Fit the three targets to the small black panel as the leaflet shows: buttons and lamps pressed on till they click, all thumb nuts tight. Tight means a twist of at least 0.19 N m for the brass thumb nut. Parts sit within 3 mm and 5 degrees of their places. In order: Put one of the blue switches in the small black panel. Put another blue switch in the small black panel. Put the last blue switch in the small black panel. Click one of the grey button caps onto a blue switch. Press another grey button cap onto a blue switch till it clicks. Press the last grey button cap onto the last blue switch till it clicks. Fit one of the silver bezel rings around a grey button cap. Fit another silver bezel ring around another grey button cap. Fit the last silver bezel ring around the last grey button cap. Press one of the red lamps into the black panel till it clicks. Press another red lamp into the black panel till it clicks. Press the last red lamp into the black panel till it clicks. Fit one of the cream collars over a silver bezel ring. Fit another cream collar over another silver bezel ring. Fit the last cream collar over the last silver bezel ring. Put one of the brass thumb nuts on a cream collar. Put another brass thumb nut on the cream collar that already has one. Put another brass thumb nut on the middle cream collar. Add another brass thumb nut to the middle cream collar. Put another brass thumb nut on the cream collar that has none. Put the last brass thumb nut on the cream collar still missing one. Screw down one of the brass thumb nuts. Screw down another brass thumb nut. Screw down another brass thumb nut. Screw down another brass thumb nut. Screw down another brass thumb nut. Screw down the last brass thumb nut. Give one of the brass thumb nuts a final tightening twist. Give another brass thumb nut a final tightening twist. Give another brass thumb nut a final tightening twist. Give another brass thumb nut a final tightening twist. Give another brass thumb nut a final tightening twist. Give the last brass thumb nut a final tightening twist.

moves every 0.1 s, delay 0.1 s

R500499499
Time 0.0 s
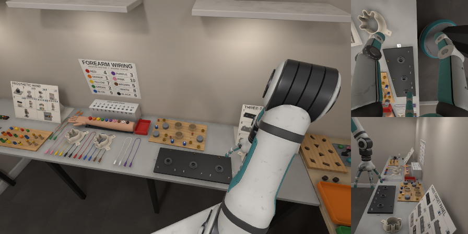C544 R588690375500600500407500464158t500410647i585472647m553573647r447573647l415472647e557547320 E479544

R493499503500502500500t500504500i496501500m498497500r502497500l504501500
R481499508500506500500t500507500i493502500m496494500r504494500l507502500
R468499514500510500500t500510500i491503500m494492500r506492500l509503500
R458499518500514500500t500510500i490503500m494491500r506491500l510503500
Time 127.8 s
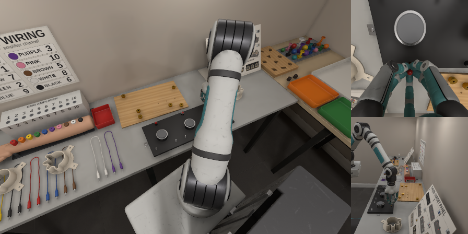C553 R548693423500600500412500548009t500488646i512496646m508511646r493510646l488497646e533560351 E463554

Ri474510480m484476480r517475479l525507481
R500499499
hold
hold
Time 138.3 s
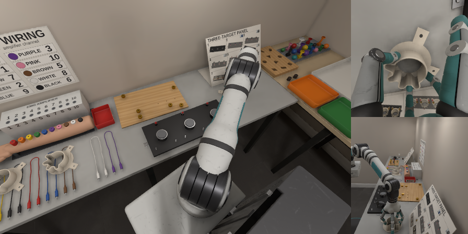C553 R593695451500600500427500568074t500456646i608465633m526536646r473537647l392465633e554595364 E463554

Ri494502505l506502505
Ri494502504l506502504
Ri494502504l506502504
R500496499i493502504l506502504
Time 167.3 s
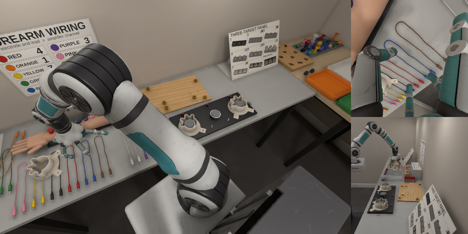C553 R385679342500600500524500403096t500444646i613463629m532545647r467545647l387463629e462556311 E463554

R451499483500487501500
R451499483500487501500
R451499484500488501500
R453499485500488501500
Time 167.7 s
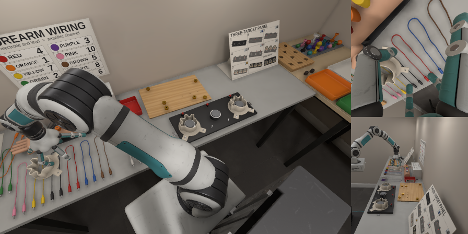C553 R366679335500600500541500409096t500444646i613463629m532545647r467545647l387463629e450569308 E463554

R458499486500489501500
R465499488500491500500
R473499490500493501500
R482499494500495501500
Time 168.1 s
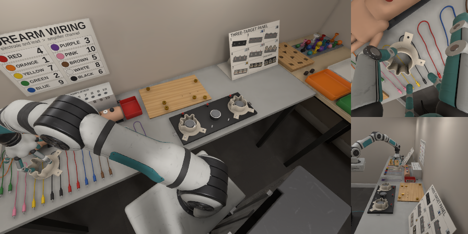C553 R348679330501600500554500416096t500444646i613463629m532545647r467545647l387463629e441584306 E463554

R493498497
R499498499
hold
hold
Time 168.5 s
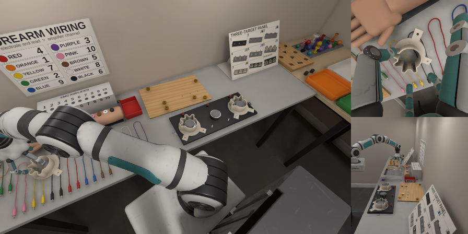C553 R344679329500600500557500418096t500444646i613463629m532545647r467545647l387463629e440587306 E463554

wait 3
R502498501
hold
hold
R502499499
hold
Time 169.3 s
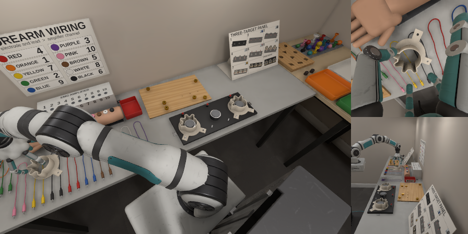C553 R345679329500600500557500418096t500444646i613463629m532545647r467545647l387463629e440586306 E463554

R502504499
R501511499
R501520499
R501525500
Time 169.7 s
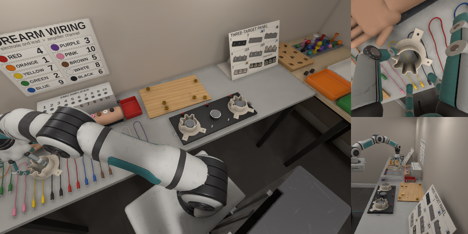C553 R344684329500600500557500418096t500444646i613463629m532545647r467545647l387463629e439589306 E463554

R502525500
R502520500
R502514500
R501509500
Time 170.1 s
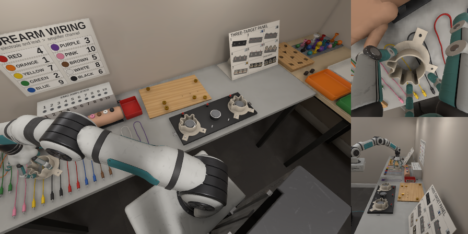C553 R345693329500600500557500418096t500444646i613463629m532545647r467545647l387463629e438594307 E463554

R501504500
hold
hold
Rt500503500m499497500r502498500
Rt500506500m497495500r504495500
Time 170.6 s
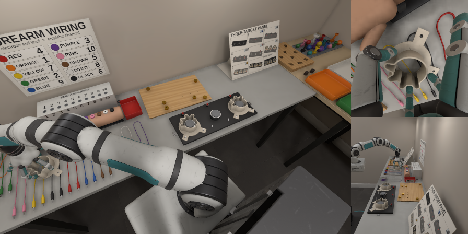C553 R345695329500600500557500418096t500444646i613463629m532545647r467545647l387463629e437594307 E463554

Rt500509500m495492500r506492500
Rt500511500m493491500r507491500
Rt500502500m499498500r501498500
Rt500510498i497501502m494492498r505493498l503501503
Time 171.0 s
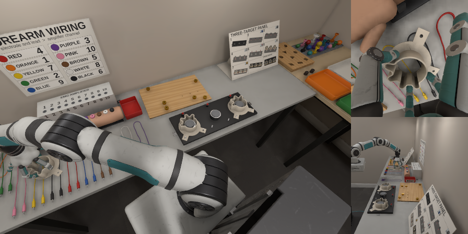C553 R345695329500600500557500418077t500454647i613463629m527538647r473538647l387463629e437594307 E463554

Rt500519494i495502505m490486495r510486495l504501504
Rt500528489i494502505m485479492r515479492l506502505
Ri494502505l506502505
Rt500527490i494502505m485480492r515479492l506502505
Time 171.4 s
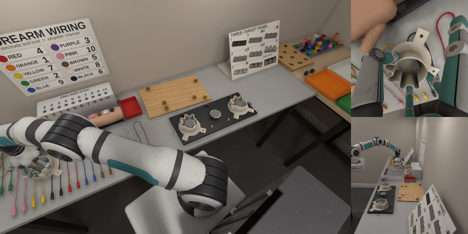C553 R345695329500600500557500418073t500456646i608465634m527536646r473537646l392465633e437594307 E463554

Ri494502505l506502505
Ri494502504m485479492l506502504
Ri494502504l506502504
R502493499l506502504
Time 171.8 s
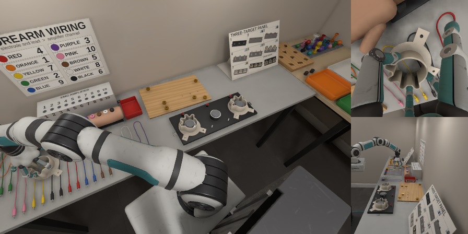C553 R345695329500600500557500418073t500456646i600467639m526537646r473537646l399467639e437594307 E463554

R502481499i495502503l507502504
R505468501500502500500
R512458504500505500500i495502503l506502503
R524459508500508500500i496501502l505502503
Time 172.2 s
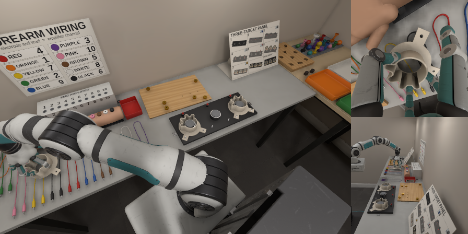C553 R346686329500600500555500416073t500456646i595469642m526536646r473537646l406469643e441586307 E463554

R539472513500510500500
R549486517499510500500
R554494518499510500500i498501501m485480492r516480492l502501501
R554498518500510500500
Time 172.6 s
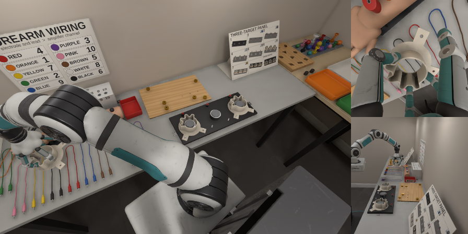C553 R365676336499600500541500409073t500456646i592470644m526536646r474537646l410471645e453566309 E463554

R554499518500511499500
R554498518500511499500
R554498518500511499500i498500501r515479492
R554498518500510499500
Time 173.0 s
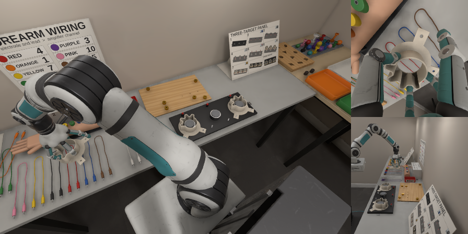C553 R385676343499600500527500404073t500457646i591471645m526537646r474537646l411471646e465553311 E463554

R554499518500510499500
R554499518500510500500
R553499518500511500500
R553498518500511499500
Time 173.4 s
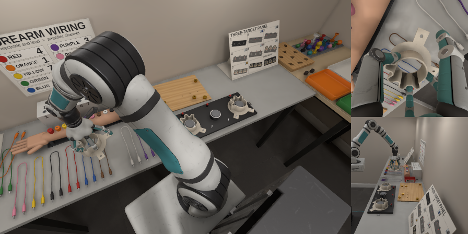C553 R411676352499600499509499400073t500456646i589471645m526537646r474537646l411471646e477545313 E463554

R554498518500510499500
R554499518500510500500
R554499518500510499500
R554499518500511499500
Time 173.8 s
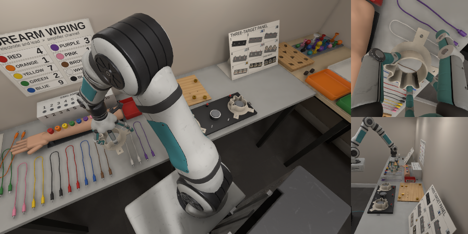C553 R431676359499600499496499400073t500456646i589471645m526537646r474537646l411471646e488540314 E463554

R554499518501511499500
R554499518501510499500
R553499518500510500500
R553499519500511500500
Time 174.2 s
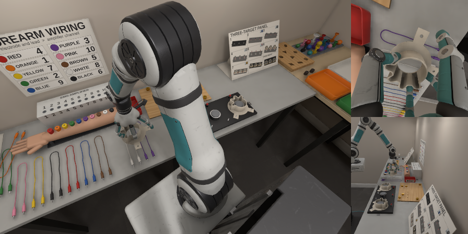C553 R454676367499600500480499402073t500456646i589471645m526537646r474537646l411471646e499537315 E463554

R554499519500511499500
R554498518500510499500
R553498518500510499500
R554499518500511499500
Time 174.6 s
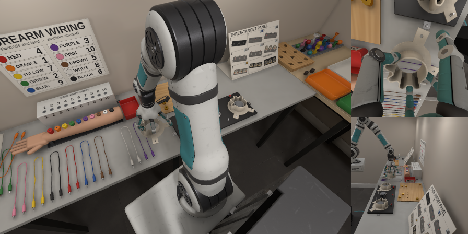C553 R477676375499600499464499407073t500456646i589471645m526537646r474537646l411471646e507536316 E463554

R554499518500511499500
R553499519501510499500
R553499519501510499500
R553499519500510499500m484480492
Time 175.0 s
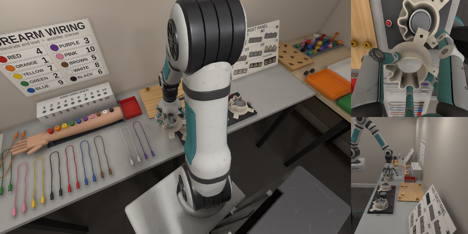C553 R499676382499600499450499413073t500456646i589471645m526537646r474537646l411471646e514536319 E463554

R554499518500511499500
R554499518500511499500
R553499519500510499500
R553499519500510499500
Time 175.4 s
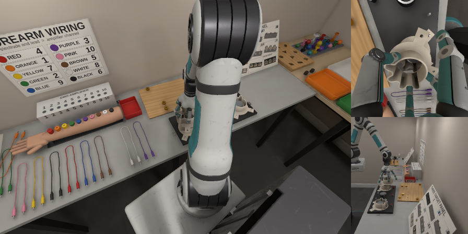C553 R522676390499600499437499423073t500456646i589471645m526537646r474537646l411471646e522538324 E463554

R553499519500510499500
R553500519500511499500
R551501518500510499500
R545504515501509499500
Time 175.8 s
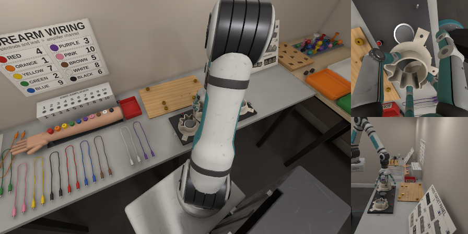C553 R545676398499600499425498434073t500456646i589471645m526537646r474537646l411471646e530542330 E463554

R532512511501507499500
R518517506500504499500
R506516502
R501511500
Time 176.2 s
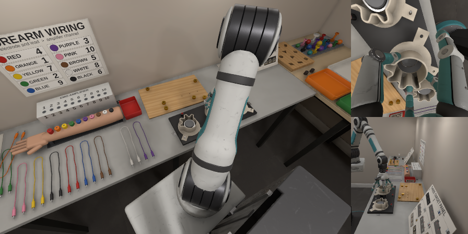C553 R557682402499600499420499440073t500456646i589471645m526537646r474537646l411471646e535547336 E463554

R499505499
hold
hold
hold
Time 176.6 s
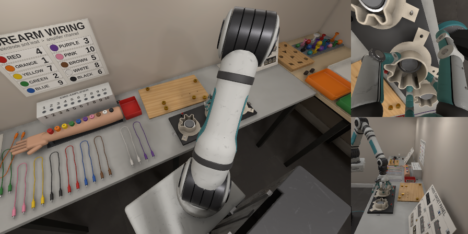C553 R557684403500600499420499440073t500457646i589471645m526537646r474537646l411471646e536547337 E463554

hold
hold
R499499498
hold
R499499499
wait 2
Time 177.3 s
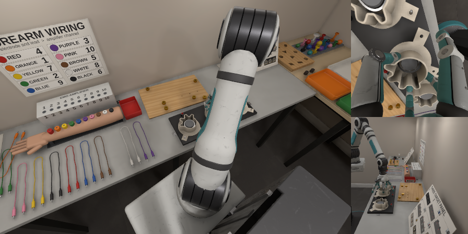C553 R557685402500600499420499440073t500457646i589471645m526537646r474537646l411471646e535547337 E463554

hold
R499500499500500501500
R499501499
R499503499
R500504499
